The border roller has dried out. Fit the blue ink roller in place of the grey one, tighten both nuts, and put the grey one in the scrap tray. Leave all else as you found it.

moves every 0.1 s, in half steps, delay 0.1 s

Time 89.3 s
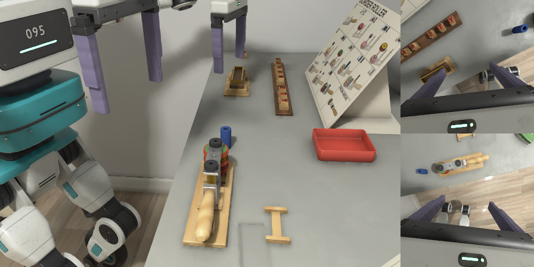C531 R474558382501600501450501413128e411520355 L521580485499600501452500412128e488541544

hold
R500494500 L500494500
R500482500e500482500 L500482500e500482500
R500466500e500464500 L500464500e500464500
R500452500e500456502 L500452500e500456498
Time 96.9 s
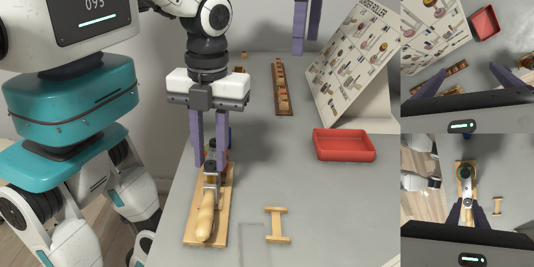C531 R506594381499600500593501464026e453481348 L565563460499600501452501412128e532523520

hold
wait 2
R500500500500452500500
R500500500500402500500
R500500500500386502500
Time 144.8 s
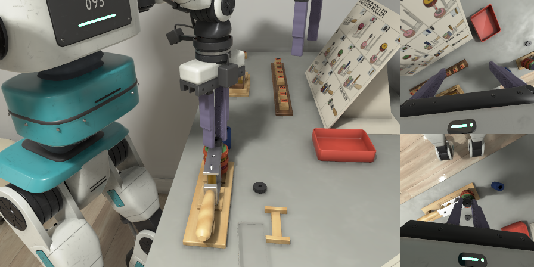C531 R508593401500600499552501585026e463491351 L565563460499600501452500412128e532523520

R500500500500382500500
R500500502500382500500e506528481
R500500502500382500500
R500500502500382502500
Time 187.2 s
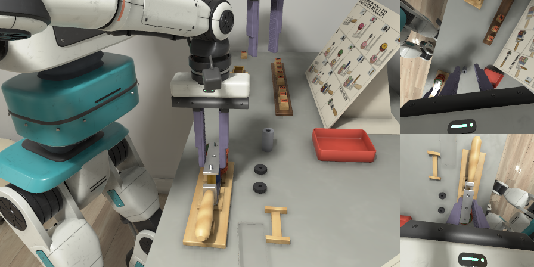C531 R507597386501600500401501515027e459507333 L538560443500600498591500541042e532512516

hold
hold
hold
R502488500
R502470500500498500500
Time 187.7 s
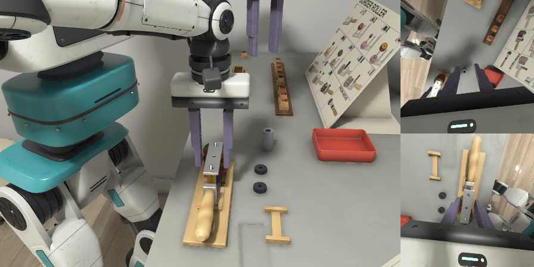C531 R507597386501600500401501515042e459507333 L538560443500600498591500541042e532512516

R524462499500474500500
R556468497500440500500
R576490499500418500500
R582514498500410500500
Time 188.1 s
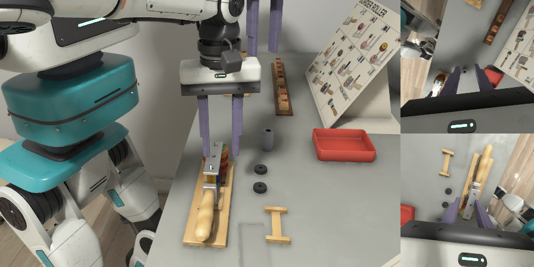C531 R515590386501600501401501485042e462509336 L537560443500600498591500541042e532512516

R568536498498420500500
R548554500500442498500
R528558501500466498500
R512548499500486498500
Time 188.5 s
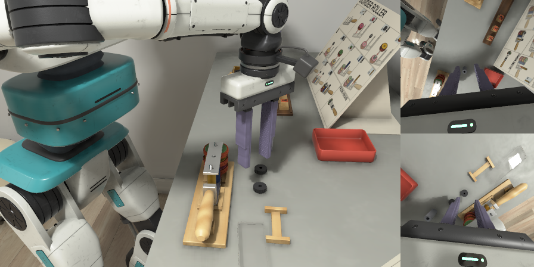C531 R528599386500600501422501438042e469518343 L538560443500600498591500541042e532512516

R504530500500496498500
R500512498
hold
hold
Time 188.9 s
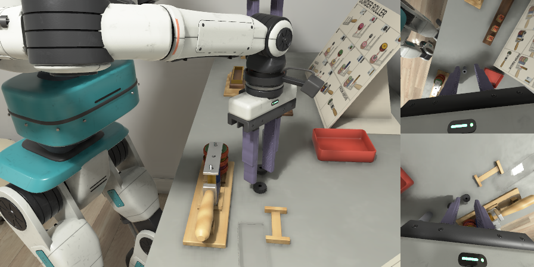C531 R529604385500600501424501435042e469520343 L538560443500600498591500541042e532512516

R500504500
R500520500
R502538500e505512505
R504542501
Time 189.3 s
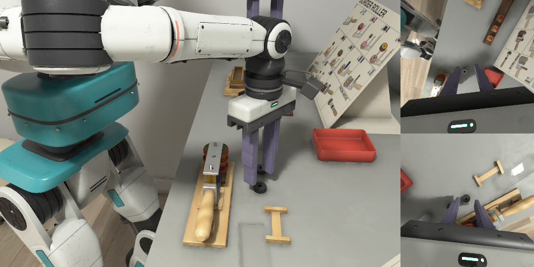C531 R529607385501600501424501435042e470522343 L538560443500600498591500541042e532512516

R504534501
R500520502
R500506500
hold
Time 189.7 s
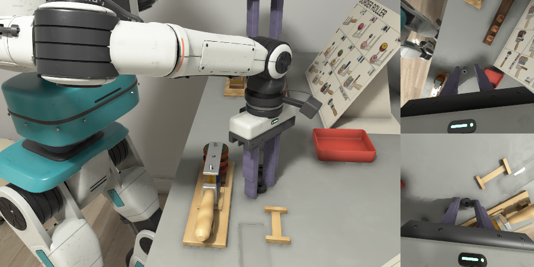C531 R530613386500600501424501435042e470524344 L538561443500600498591500541042e532512516

R500498500500500498480
hold
hold
hold
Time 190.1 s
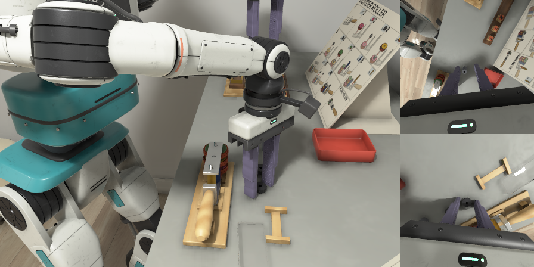C531 R530613386501600501424502435029e470524344 L538560443500600498591500541042e532512516

hold
hold
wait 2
R502474498
R502444498
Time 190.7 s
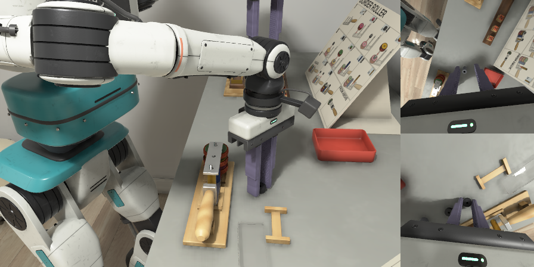C531 R530611385501600501424502435026e470523343 L538561443500600498591500541042e532512516

R500422500
R494414499500492502500
R475416495498460502500
R453428492498426500500
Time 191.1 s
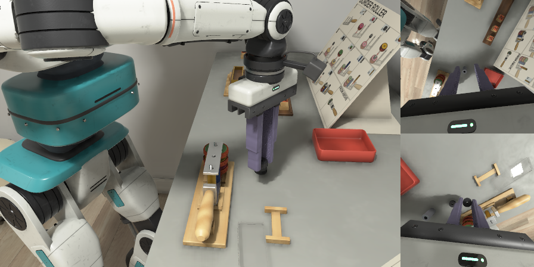C531 R529595385501600501428502430026e468516342 L538561443500600498591501541042e532512516

R440454487500404500500
R436478484500392502500
R431498482500392502500e462498456
R431512482498404502500e463506458
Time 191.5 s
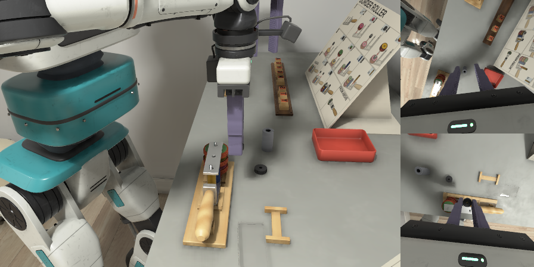C531 R514587382501600501505501400026e458511330 L538561443500600498591501541042e532512516

R450520488500434502500e474514469
R471526493500466502500
R488518497500486502500
R496508500
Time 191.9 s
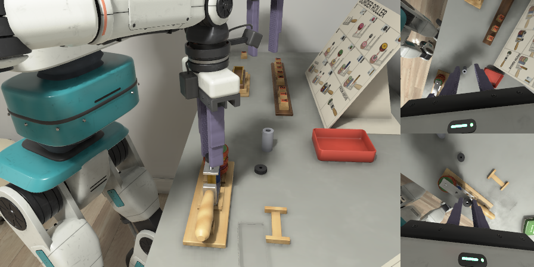C531 R506591380500600501537501407026e454514326 L538560443500600498591500541042e532512516

hold
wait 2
R498502500
R496504500
R496508500
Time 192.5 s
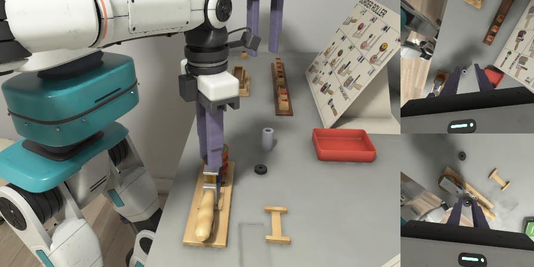C531 R506591381499600502537502407026e454514325 L538560443500600498591500541042e532512516

R498508500
R500508500
R500508500
R500510500
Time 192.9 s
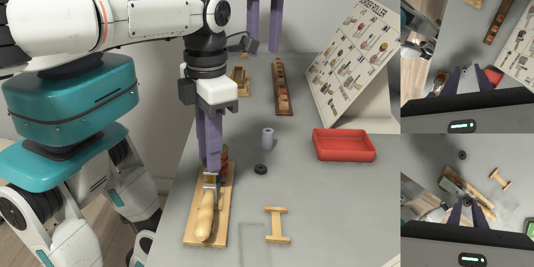C531 R506593381500600502537502407026e454515325 L538560443500600498591500541042e532512516

R500508500
R500500500
hold
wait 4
R498500500500550500500
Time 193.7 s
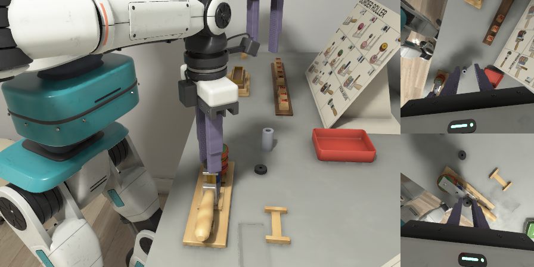C531 R506593381500600502537502407026e454515325 L538560443500600498591500541042e532512516

R498500502500598500500
R499500504500614502500
R500500504500616502500e505484509
R502500504500618500500
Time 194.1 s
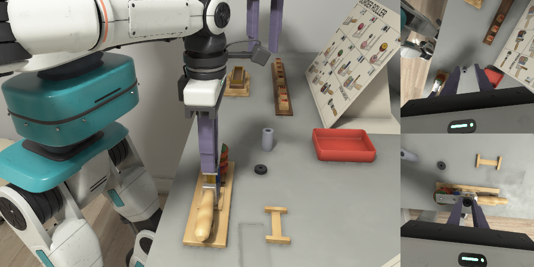C531 R506593380500600501459501409026e455513326 L538560442500600498591500541042e532512516

R503500506500618500500
R503500506500616500500
R503500506500616500500e501484506
R504500503502616500500
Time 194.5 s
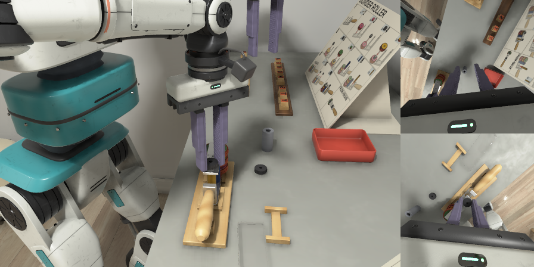C531 R506594380501600500407501464026e455511327 L538560442500600498591500541042e532512516

R504500503502616500500e499482506
R506500503502618498500
R506500503500618498500
R504500501500616498500
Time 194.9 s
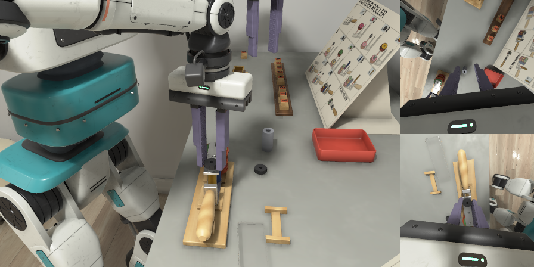C531 R506594380500600499414501550026e455507329 L537560443500600498591500541042e532512516

R504500501500616498500e499478508
R504500501500616498500
R504500500500618498500
R504500500500618498500e497476510
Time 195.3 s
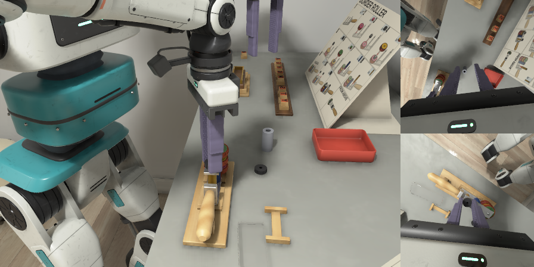C531 R506594380499600499484501599026e455503330 L537560443500600498591500541042e532512516

R504500498500616498500
R502500498500616498500
R500500498500618500500
R498500496500618500500e496470515
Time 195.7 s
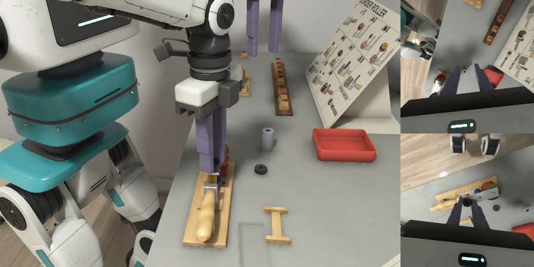C531 R506594381499600499575501566026e454497333 L538560443500600498591500541042e532512516

R498500496500616500500
R496500499500616500500
R496500499500608500514
R498500498500568502508
